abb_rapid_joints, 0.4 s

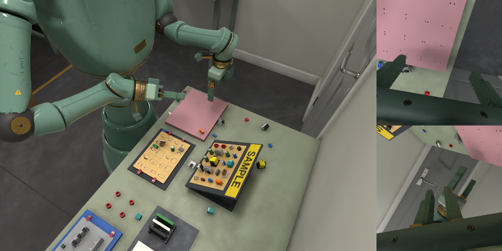R joints 25 45 -89 121 -40 -50 57, 327 -46 978, 74 60 -30, -61 40 -69, 18. L joints 12 -6 -14 96 47 -135 64, 389 135 897, 0 0 -100, 0 100 0, 110. Torso joints 472. Base. Camera 650 -555 1585, -30 54 -79, 86 51 1
T_ROB_R: MoveAbsJ [25.3,45.1,-88.9,120.7,-40.2,-50.1,57.2], vmax, fine, tool0;
T_ROB_R: g_MoveTo 18.3;
T_ROB_L: MoveAbsJ [11.7,-5.9,-13.8,95.9,47.1,-135.3,64.1], vmax, fine, tool0;
T_ROB_L: g_MoveTo 110.0;
Set_torso [472.0];
Set_base [0.0,0.0,0.0];

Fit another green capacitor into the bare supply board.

T_ROB_R: MoveAbsJ [17.4,45.2,-84.8,123.6,-20.8,-73.4,88.1], vmax, fine, tool0;
